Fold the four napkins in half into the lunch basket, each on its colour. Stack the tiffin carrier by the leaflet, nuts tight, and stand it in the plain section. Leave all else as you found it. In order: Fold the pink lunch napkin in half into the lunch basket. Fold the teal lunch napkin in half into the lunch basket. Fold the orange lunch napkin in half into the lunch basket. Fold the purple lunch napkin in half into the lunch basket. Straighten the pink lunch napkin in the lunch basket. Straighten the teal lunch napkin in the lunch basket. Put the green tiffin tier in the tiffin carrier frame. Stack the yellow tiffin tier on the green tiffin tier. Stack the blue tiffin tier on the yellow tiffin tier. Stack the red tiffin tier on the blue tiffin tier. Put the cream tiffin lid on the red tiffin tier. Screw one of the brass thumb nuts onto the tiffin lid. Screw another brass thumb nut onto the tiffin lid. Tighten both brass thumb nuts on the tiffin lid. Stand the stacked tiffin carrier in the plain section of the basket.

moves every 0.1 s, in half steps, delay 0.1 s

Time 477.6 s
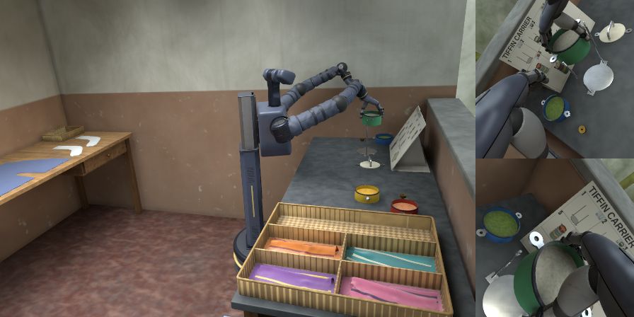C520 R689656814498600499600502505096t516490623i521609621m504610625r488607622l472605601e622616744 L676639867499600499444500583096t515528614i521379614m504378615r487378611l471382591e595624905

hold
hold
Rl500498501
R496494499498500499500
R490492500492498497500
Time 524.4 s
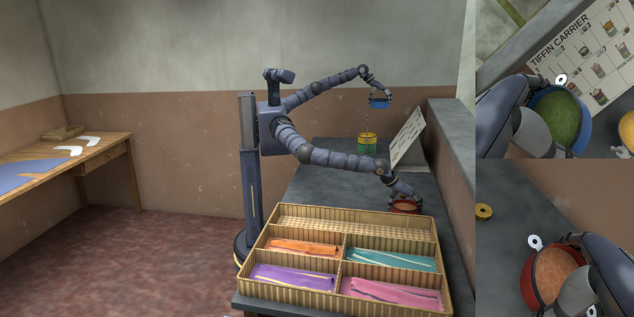C520 R661705617500600499599500485096t515491623i521609621m504610624r487608621l471606601e563647647 L706639832498600492414503551096t515508623i521393622m504391625r487394622l472397603e618618876

L468494473500532500500
L469496472500530500500
L469498472500530500500
L468498473500530500500
L468496473501530498500
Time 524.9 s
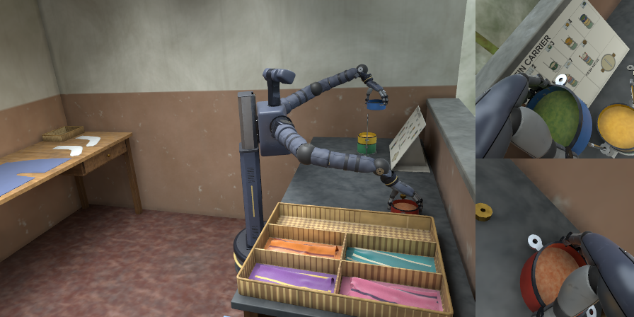C520 R661705617500600499599500486096t515491623i521609621m504610624r487608621l471606601e563647647 L698638824497600493432503573096t515508623i521393622m504391625r487394622l472397603e618619877

L468496473501530498500
L469500474500530500500
L473504472500528500500
L476508472500524500500e505502494
L476508469500522500500t496478502i498506502m501516502e504502495
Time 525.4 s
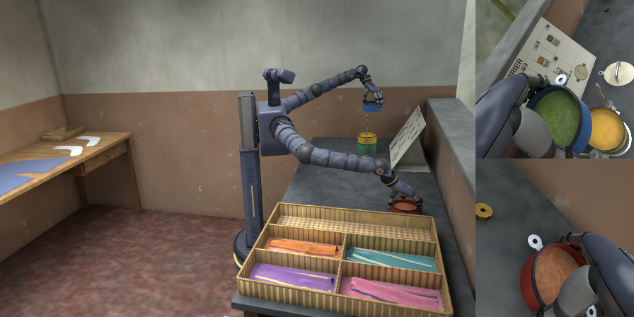C520 R661705617500600499599500486096t515491623i521609621m504610624r487608621l471606601e563647647 L689639817496600495455503589096t515508623i521393622m504391625r487394622l472397603e619621876

L478510473500520500500e504506495
L486520482500514500500e503512500
L495530494e500518507
L500532500e497518510
L502534501e497518510
